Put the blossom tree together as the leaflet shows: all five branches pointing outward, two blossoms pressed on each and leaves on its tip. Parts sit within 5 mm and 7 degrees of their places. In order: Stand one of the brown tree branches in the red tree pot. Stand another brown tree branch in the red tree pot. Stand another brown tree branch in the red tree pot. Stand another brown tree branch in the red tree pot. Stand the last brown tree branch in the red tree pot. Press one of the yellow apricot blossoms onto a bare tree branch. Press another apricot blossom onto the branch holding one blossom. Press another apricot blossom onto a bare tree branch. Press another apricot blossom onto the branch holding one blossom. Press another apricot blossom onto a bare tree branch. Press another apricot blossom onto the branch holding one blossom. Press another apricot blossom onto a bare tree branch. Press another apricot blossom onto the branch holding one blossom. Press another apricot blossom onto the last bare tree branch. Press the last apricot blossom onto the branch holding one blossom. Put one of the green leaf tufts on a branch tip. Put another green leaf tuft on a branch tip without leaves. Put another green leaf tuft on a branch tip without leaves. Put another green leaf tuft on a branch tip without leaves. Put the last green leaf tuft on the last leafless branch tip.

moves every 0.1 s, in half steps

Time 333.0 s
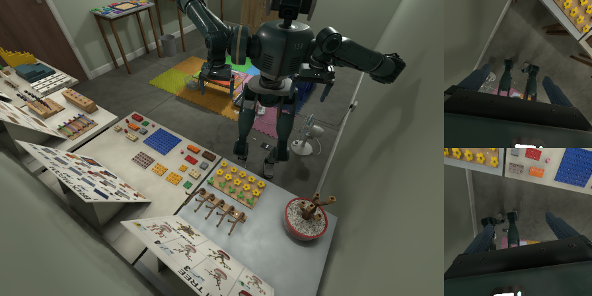C549 R494625432500600500402500518110e465556499 L583618416500600500402500518110e652591424

hold
R500496500 L500496500
R500488500e500488500 L500488500e500488500
R500474500e500472500 L500474500e500474500
R500462500e500460500 L500462500e500462500
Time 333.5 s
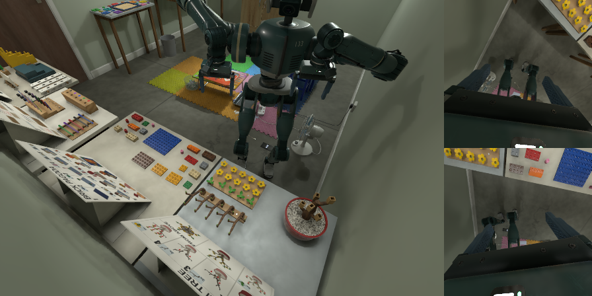C549 R494621431500600500402500518110e465553499 L583614416500600500402500518110e652588424

R500454500e500456500 L500454500e500456500
R500444500e501454502 L500446500e498450501
R500448500e501454502 L500448500e498452501
R500456500e500456500 L500456500e500456500
R500456500e500456500 L500456500e500456500
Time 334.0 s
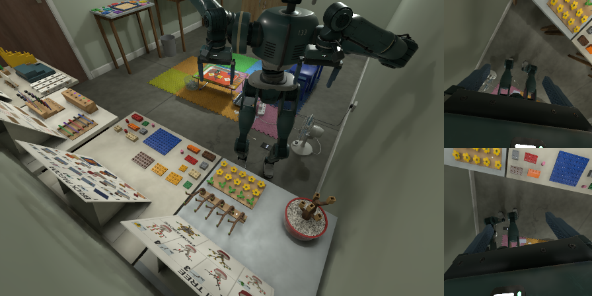C549 R494608432500600500402500518110e465541499 L583601416500600500402500518110e652576424

R500456500e500456500 L500456500e500456500
R500456500e500456500 L500456500e500456500
R500458500e500456500 L500458500e500456500
R500458500e500456500 L500456500e500456500
R500456500e500456500 L500456500e500456500
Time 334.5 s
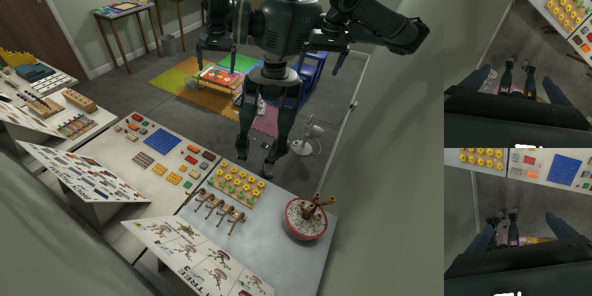C549 R494596432500600500402500518110e465529500 L583589416500600500402500518110e652564424

R500456500e500456500 L500456500e500456500
R500458500e500458500 L500460500e500458500
R500460500e500458500 L500460500e500460500
R500464500e499460498 L500464500e502462499
R500472500e499462496 L500472500e504466499
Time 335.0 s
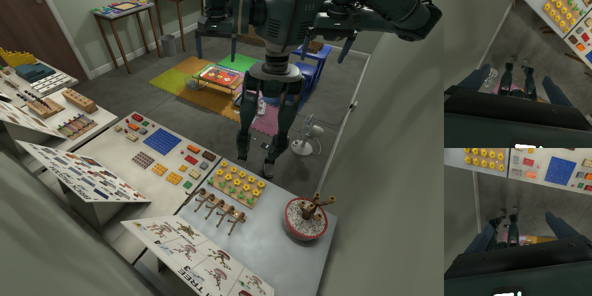C549 R494585432500600500402500518110e465518499 L583578416500600500402500518110e652553424

R500484500e499476498 L500484500e502478499
R500496500
hold
hold
hold
hold
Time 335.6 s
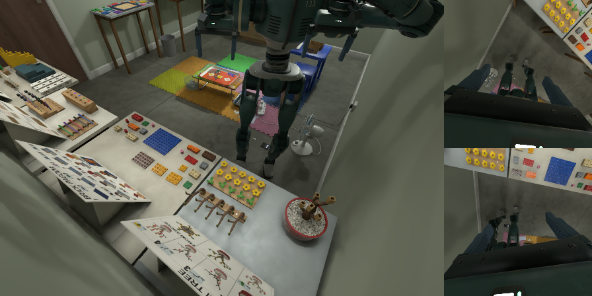C549 R494584432500600500402500518110e465515499 L583577416500600500402500518110e652550424

L500500500 B503498497
B510494489
B521487476
B532479464
B541472453
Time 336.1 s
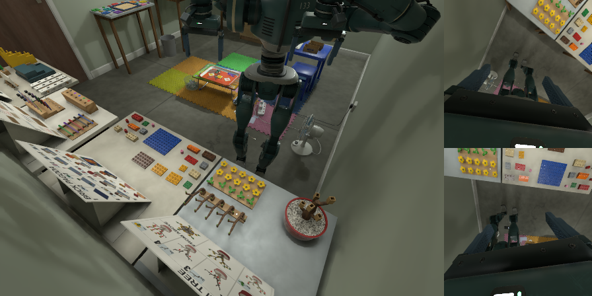C549 R479584430500600499403500526110e458515500 L567577408500600500403500526110e639550413

B547468446
B552465441
B553464439
B552465440
B549467443
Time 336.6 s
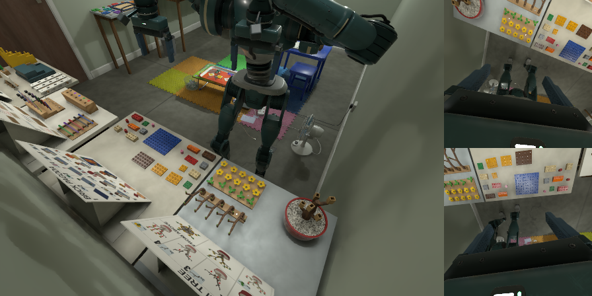C549 R437584431500600500411500547110e432515504 L518577390500600500411500546110e591550380

B543471450
B535476460
B526483470
B515490482
hold
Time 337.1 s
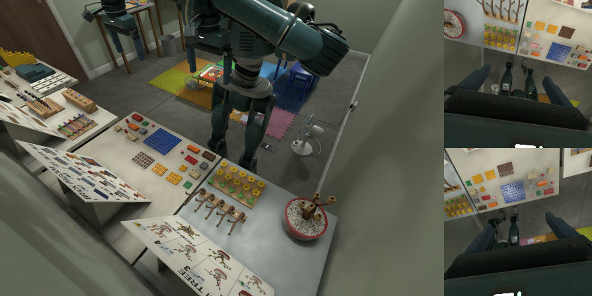C549 R415584436501600500418501557110e416515510 L490578386501600500417501556110e557550365

hold
hold
hold
hold
hold
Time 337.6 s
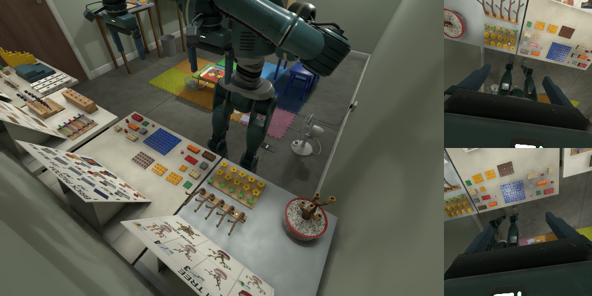C549 R416584436500600500417500556110e417515510 L491577386500600500417500556110e558550366

hold
E501500
E514500
E541500
E575500
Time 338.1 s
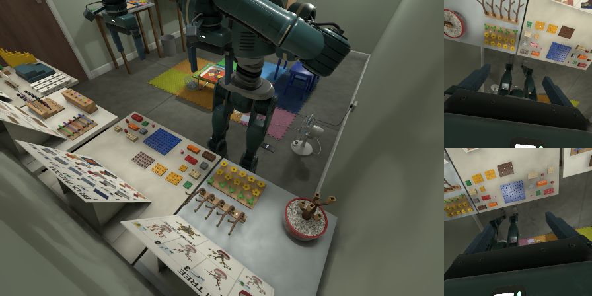C549 R416584436500600500417500556110e417515510 L491577386500600500417500556110e557550366

E603501
E617501
E611501
E587500
E552500
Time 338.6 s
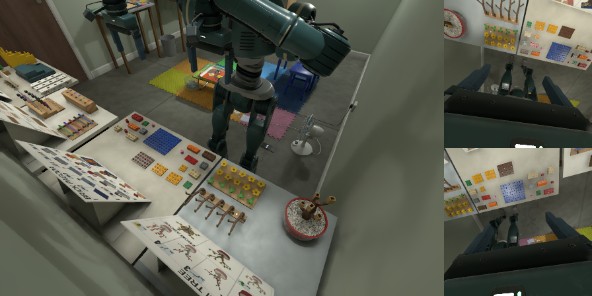C549 R416584436500600500417500556110e417515510 L492577386500600500417500556110e557550366

hold
hold
hold
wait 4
L498500502502500500500
L497502508506498502500
